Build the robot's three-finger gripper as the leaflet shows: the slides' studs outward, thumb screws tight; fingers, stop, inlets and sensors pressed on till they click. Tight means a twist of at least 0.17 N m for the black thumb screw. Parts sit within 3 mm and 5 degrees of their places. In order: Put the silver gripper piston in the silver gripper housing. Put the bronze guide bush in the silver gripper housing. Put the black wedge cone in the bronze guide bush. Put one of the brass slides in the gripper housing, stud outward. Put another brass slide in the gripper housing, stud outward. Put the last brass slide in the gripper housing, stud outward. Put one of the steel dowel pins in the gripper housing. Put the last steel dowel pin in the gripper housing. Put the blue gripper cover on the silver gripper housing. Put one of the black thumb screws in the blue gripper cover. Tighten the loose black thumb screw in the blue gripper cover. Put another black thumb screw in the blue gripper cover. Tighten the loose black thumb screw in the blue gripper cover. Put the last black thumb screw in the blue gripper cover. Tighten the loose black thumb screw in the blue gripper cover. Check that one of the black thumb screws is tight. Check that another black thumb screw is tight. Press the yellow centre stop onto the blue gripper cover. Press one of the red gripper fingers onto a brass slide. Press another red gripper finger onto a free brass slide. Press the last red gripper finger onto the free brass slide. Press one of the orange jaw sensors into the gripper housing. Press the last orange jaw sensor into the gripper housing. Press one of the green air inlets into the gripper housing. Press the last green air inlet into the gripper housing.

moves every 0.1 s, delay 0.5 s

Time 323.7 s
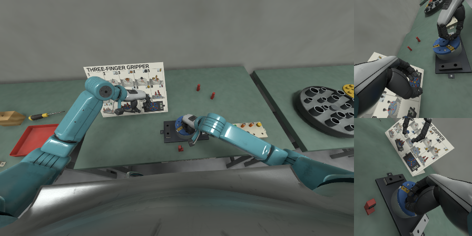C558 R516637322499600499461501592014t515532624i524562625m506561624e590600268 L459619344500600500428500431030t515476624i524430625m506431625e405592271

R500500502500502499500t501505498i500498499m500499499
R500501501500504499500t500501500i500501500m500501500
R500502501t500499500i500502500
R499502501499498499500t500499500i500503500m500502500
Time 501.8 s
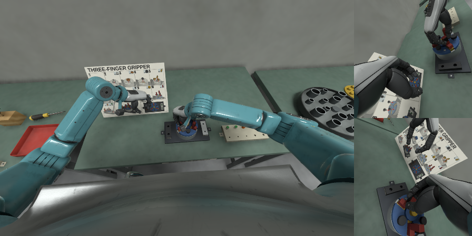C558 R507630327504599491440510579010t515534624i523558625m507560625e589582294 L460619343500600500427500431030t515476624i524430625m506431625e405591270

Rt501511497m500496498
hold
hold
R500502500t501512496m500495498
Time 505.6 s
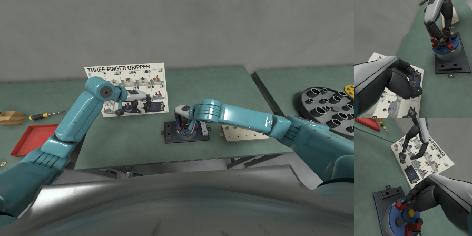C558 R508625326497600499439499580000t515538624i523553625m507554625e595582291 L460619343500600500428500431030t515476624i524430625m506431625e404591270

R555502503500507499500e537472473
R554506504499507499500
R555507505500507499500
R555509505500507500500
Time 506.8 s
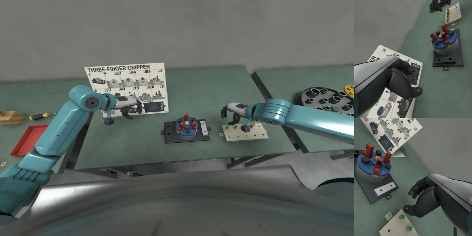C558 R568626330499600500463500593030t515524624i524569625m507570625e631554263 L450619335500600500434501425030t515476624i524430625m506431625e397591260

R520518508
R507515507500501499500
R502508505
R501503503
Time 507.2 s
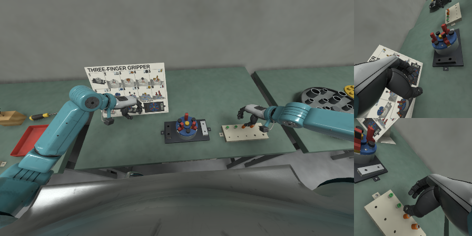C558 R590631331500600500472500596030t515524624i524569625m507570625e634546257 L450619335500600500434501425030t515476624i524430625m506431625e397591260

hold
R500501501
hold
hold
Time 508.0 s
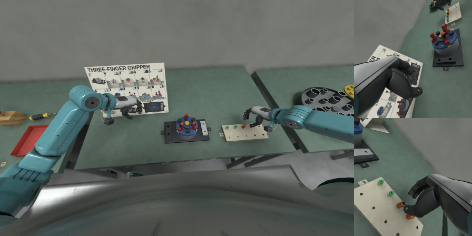C558 R601639335500600500476500597030t515524624i524569625m507570625e633550258 L450619335500600500434500425030t515476624i524430625m506431625e397591260

R499517499
R500516499
R500515499
R500513500
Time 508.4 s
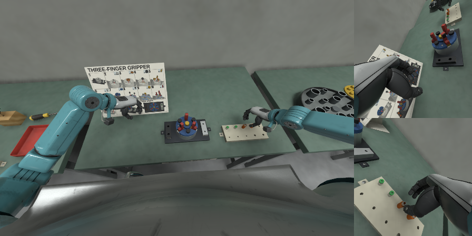C558 R601641335500600500476500597030t515524624i524569625m507570625e633550258 L450619335500600500434500425030t515476624i524430625m506431625e397591260

R500510500
R500506500
hold
hold
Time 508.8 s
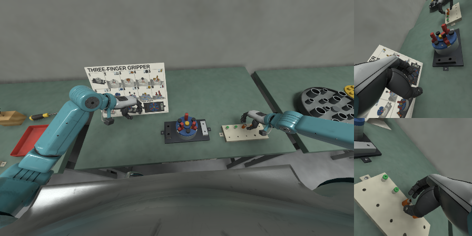C558 R601648334500600500476500597030t515524624i524569625m507570625e632554259 L450619335500600500434500425030t515476624i524430625m506431625e397591260

Rt500502500i500497500m500497500
Rt500504500i500495500m500495500
Ri500495500
Rt500504500i500495500m500495500
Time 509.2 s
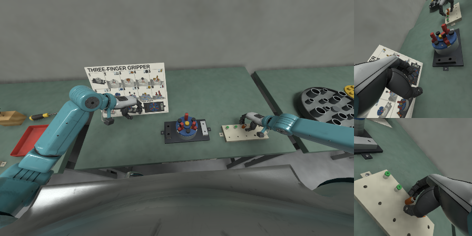C558 R600651334500600500476500597030t515524624i524569625m507570625e631557260 L450619335500600500434500425030t515476624i524430625m506431625e397591260

Rt500503500i500495500m500495500
Rt500503500i500495500m500495500
Rt499503500i500495500m500495500
Rt499503500i500495500m500495500
Rt500504500i500495500m499500500
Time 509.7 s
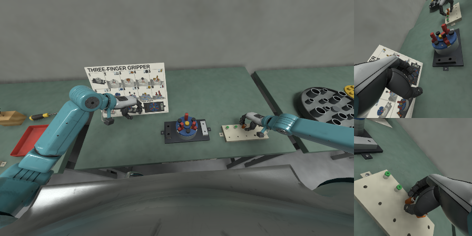C558 R600651334500600500476500597022t516528624i524565625m507565625e631558260 L450619335500600500434500425030t515476624i524430625m506431625e397591260

Rt500499500i500494500
Ri500494500
R501498500t500505499i499497499m500495499
R501495500t501511497i499497498m500493498
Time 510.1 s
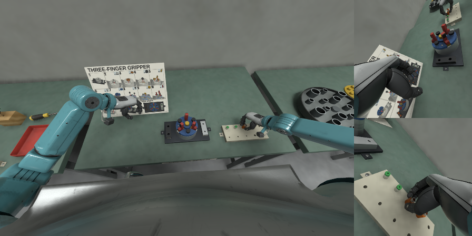C558 R600651334500600500476500597014t515531624i524559626m507560625e631558260 L450619335500600500434500425030t515476624i524430625m506431625e397591260

R500492500t501508499m500495499
R499490500t501508498i499497498m500496498
R500489500t501509498i499496498m500495498
R500490500
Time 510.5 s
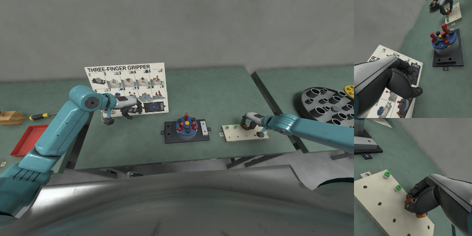C558 R600651334500600500476500597012t515530624i524554626m506560625e631558260 L450619335500600500434500425030t515476624i524430625m506431625e397591260

R499494500t500509497
Rm500494497
hold
hold
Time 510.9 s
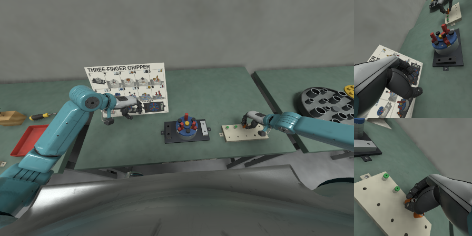C558 R601648334500600500476500597009t515532624i524555625m506558626e632556260 L450619335500600500434500425030t515476624i524430625m506431625e397591260

R500491500
R496483501500499501500
R480482504500498501500
R462485508500496500500
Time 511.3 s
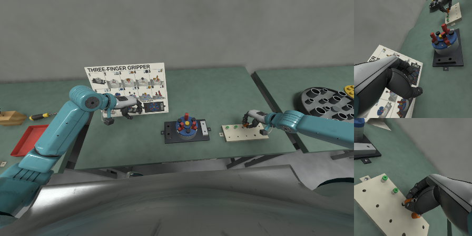C558 R600646334500600500476500597009t515533624i524555625m507558625e632554259 L450619335500600500434500425030t515476624i524430625m506431625e397591260

R451486510500495500500e493513515
R447486510500494500500e490516519
R446487510500494500500e487519521
R446488510500495500500t500510497i499497499m499494497e484521523
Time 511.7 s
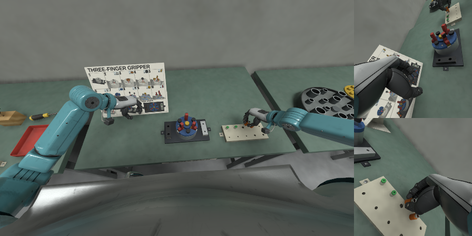C558 R599641334499600500475500597009t515532624i524554625m507558625e633552259 L450619335500600500434500425030t515476624i524430625m506431625e397591260

R446488510500495500500
R446487510500494500500
R446487510500494500500
R446487509500494500500
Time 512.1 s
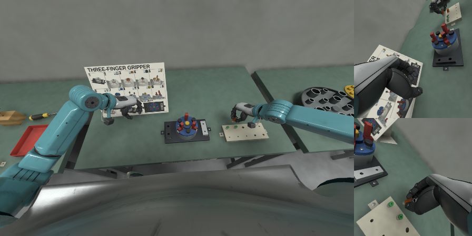C558 R579635338500600500468500595009t515532624i524554625m507558625e630556264 L450619335500600500434500425030t515476624i524430625m506431625e397591260

R446487509501494500500
R446487508501494501500
R446488508500495500500e463510530
R445489509500494500500e460507531
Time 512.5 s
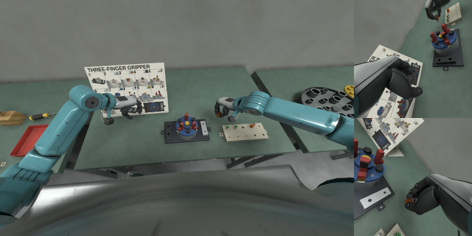C558 R556630343500600500461500592009t515533624i524555625m506558625e623565274 L450619335500600500434500425030t515476624i524430625m506431625e397591260

R444492507500492499500e457505529
R444496503499491498500
R445503497498489497500t500511497m500492497
R448511491497487496500t500512497
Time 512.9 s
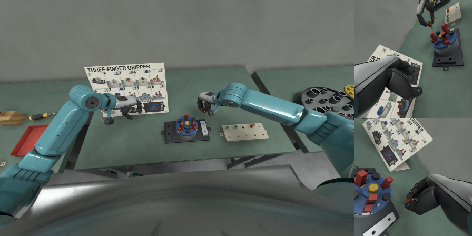C558 R533625347499600500453500588009t515533624i524555625m506558625e610573287 L450619335500600500434500425030t515476624i524430625m506431625e397591260

R457520484496485494500t500513496i499496499m500492496
R465527479496484493500m499491496
R472531477495484494500
R477532478495486495500
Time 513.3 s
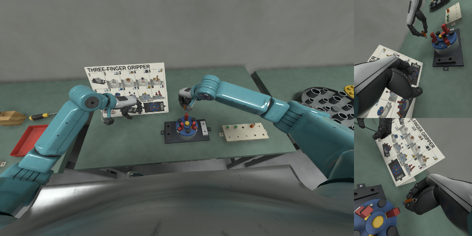C558 R510622349502600499443502582009t515533624i524555625m506558625e592575299 L450619335500600500434500425030t515476624i524430625m506431625e397591260

R486527486497491496500
R494521493499496498500
R499513498
R500507499
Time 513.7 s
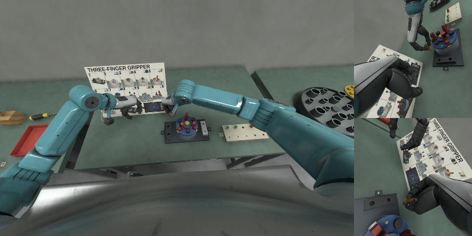C558 R493631342512599494427513567008t515533624i524555625m506558625e575577304 L450619335500600500434500425030t515476624i524430625m506431625e397591260

R500503500
hold
hold
Rt498512496
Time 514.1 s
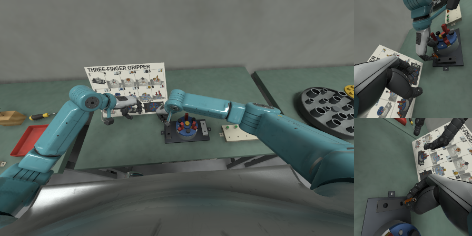C558 R488642337518598492421519558008t516534624i524555625m505558625e566580303 L450619335500600500434500425030t515476624i524430625m506431625e397591260

hold
hold
R501502500
R501505500499499500500
R501505500
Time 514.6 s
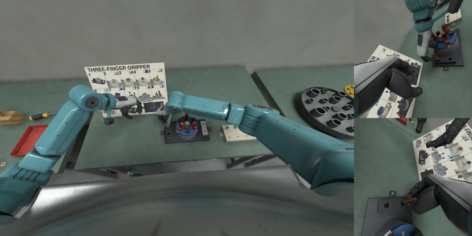C558 R488643337517598492421519558008t516534624i524555625m505558625e566581302 L450619335500600500434500425030t515476624i524430625m506431625e397591260

R500504500
R499503501
R497502502
R497501503
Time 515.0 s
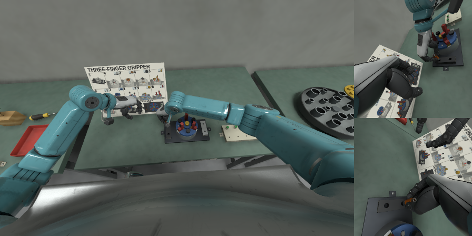C558 R488643337517598492421519558008t515534624i524555625m505558625e566581302 L450619335500600500434500425030t515476624i524430625m506431625e397591260

R498500503501500501500m500490495
R501500500504500505500
R504501497507500509500e521506493
R506502496508500511500 L500500500
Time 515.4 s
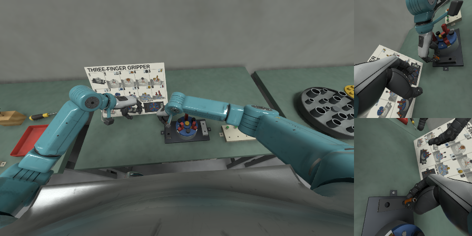C558 R488645337517598491420519557008t515534624i524555625m505558625e566582302 L450619335500600500434500425030t515476624i524430625m506431625e397591260

R507503496508500511500
R505504497505500508500
R502503499
R500502500
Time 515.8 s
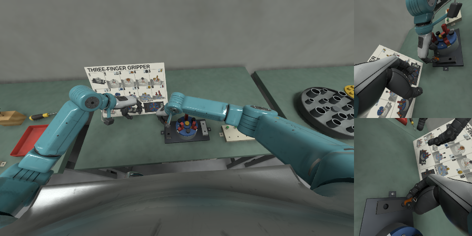C558 R487645338515599493420516558008t514534624i524555625m506559626e566582302 L450619335500600500434500425030t515476624i524430625m506431625e397591260

R500502500
hold
hold
hold
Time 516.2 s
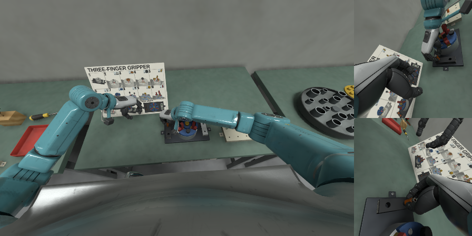C558 R489646337501600503419499558008t514534624i524554625m506559626e575586297 L450619335500600500434500425030t515476624i524430625m506431625e397591260

R500502500t500514495m500488493
R500504500
R500505500
R500504501
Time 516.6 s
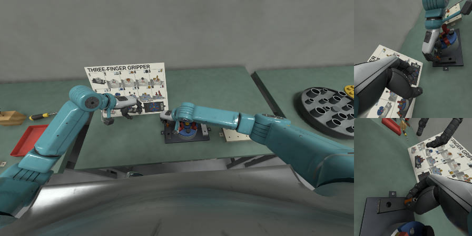C558 R489647336500600503419498558008t514534624i524554625m506559626e576586297 L450619335500600500434500425030t515476624i524430625m506431625e397591260

R500504501
R500505501
R501505501
hold
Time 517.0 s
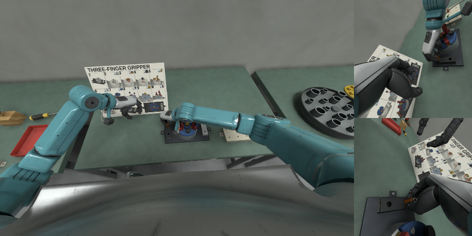C558 R489648336500600503419498558008t515534624i524554625m506558625e576586296 L450619335500600500434500425030t515476624i524430625m506431625e397591260

hold
R501502501t499511497i500499499m499491496
R501500502t498508498m499493498
R501499502t498506499i500500499m499495498
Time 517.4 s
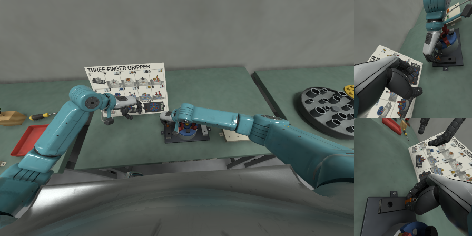C558 R489649337500600503419498558008t515533624i524554625m507557624e575587296 L450619335500600501434501425030t515476624i524430625m506431625e397591260

Rt498505499m500496499
R501498502t499504499i499500500m500497499
R501497502
R501494502t499503499i500499500
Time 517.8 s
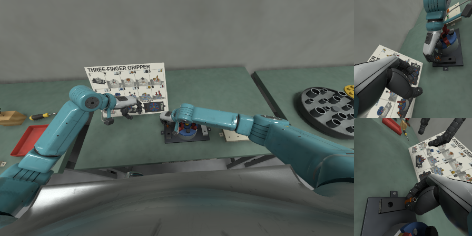C558 R489649336500600503419498558008t515533624i524554625m506558624e575587296 L450619335500600500434500425030t515476624i524430625m506431625e397591260

R501492502m500498499
R501490501t499502500i500499500
R500490500
R500491500
R500493500t501502500i500498500
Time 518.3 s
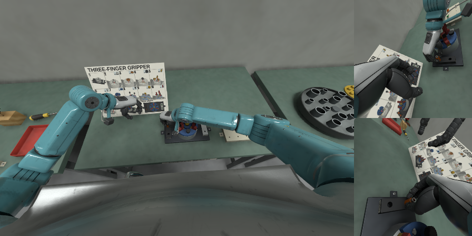C558 R489648336501600503419499558010t515532624i524556625m506558626e575587296 L450619335500600500434500425030t515476624i524430625m506431625e397591260

R500493500m500499500
R500493500
R500495500t500502500i500498500m500499501
Rt500504500i500496500m500496501
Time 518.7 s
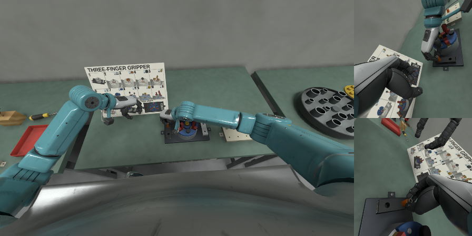C558 R489645337500600504419498558008t514533624i524556625m506557625e576586297 L450619335500600500434500425030t515476624i524430625m506431625e397591260

Rt500504500
Rt500504500m500495500
Rt500504500
Rt500504500
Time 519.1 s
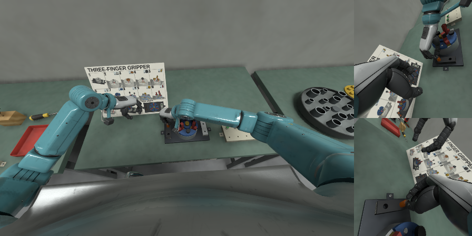C558 R489642337500600504419498558005t515535624i524554625m506556625e577585298 L450619335500600500434500425030t515476624i524430625m506431625e397591260

Rt500501499i499499499m500499499
R500496500t500499500i500501500m500501500
R500488500t500493500i500508501m500508500
R505478504500503500500t500487501i502515502m500516501
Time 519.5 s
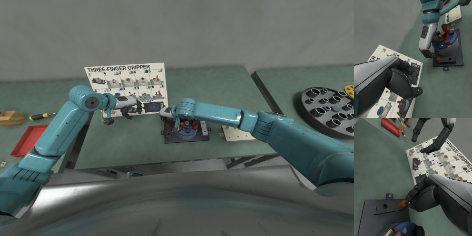C558 R489641337500600503419498558000t515539624i524551626m506552626e577585298 L450619335500600500434500425030t515476624i524430625m506431625e397591260

R514469511500508500500t500486500i500515501m500517500
R524464518499512500500i500513500e517484507
R531464523498515501500i499507498e520482507
R536468522498516501500
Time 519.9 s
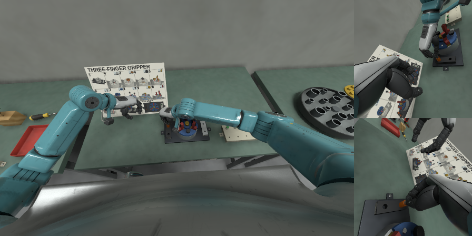C558 R489641337501600503419498558000t515540624i524550625m506551625e577584298 L450619335500600500434500425030t515476624i524430625m506431625e397591260

R543474517498515500500i500501499
R548481511499513500500
R552489506499511500500
R554497501499510500500
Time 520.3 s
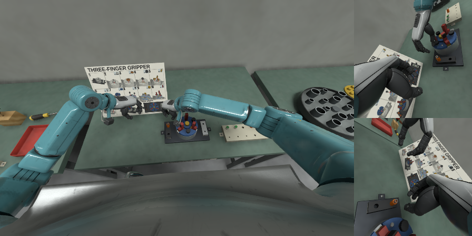C558 R495629341501600503425498566025t515527625i524566627m506568626e582580300 L450619335500600500434501425030t515476624i524430625m506431625e397591260

R555502497500508500500
R555506493500507500500e540486472
R554509492500506499500e538483471
R553510491500505499500
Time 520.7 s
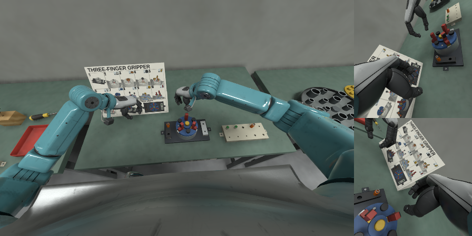C558 R512617348500600501441499581030t515525624i524569625m506569626e594574299 L450619335500600500434501425030t515476624i524430625m506431625e397591260

R553511490499505500500
R554511490499505500500
R555511490500505500500
R555511490500505500500
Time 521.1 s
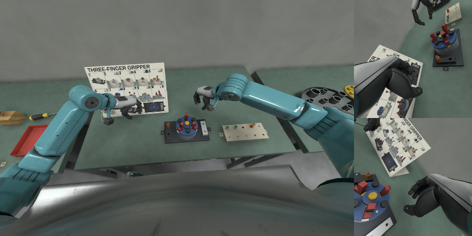C558 R535618346499600501452499588030t515525624i524569625m506569626e610570288 L450619335500600500434501425030t515476624i524430625m506431625e397591260

R554510490500506500500
R553510490500506500500
R553511490500505500500
R554511490500505500500
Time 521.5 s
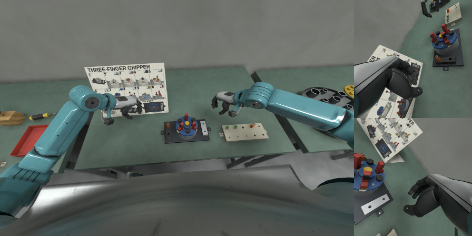C558 R558622342500600500459500591030t515525624i524569625m506569626e624562275 L450619335500600500434501425030t515476624i524430625m506431625e397591260

R554510491500505500500
R551512493499505499500
R546516496499505499500
R535518500500504500500
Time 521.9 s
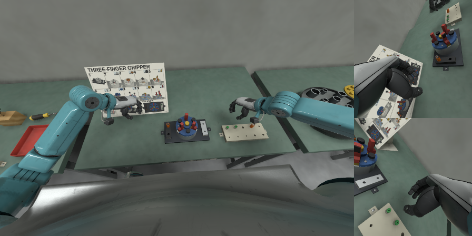C558 R580626338500600500466499594030t515525624i524569625m506569626e632552262 L450619335500600500434501425030t515476624i524430625m506431625e397591260

R520518504
R508515506
R502509504
R501504502
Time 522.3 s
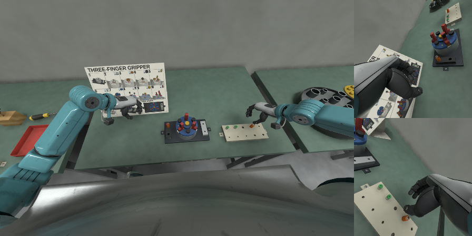C558 R603631334500600500473500596030t515525624i524569625m506569626e635543256 L450619335500600500434501425030t515476624i524430625m506431625e397591260

hold
hold
hold
R501506500
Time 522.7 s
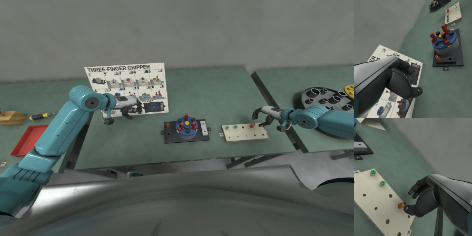C558 R613638334499600500476500597030t515525624i524569625m506569626e634546256 L450619335500600500434500425030t515476624i524430625m506431625e397591260

R501512500
R501516500
R501517501
R501516500
R501515500
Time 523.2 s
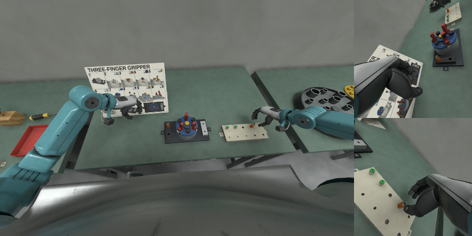C558 R613639335500600500476500597030t515525624i524569625m506569626e634547257 L450619335500600500434500425030t515476624i524430625m506431625e397591260

R501514500
R499512500
R500507500
hold
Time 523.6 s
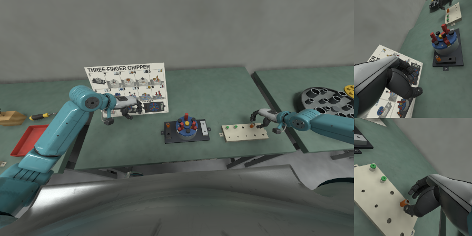C558 R613645335500600500476500597030t515525624i524569625m506569626e633551258 L450619335500600500434500425030t515476624i524430625m506431625e397591260

hold
Rt500503500i500498500m500497499
Rt500505500i500496500m500494499
Rm500495500
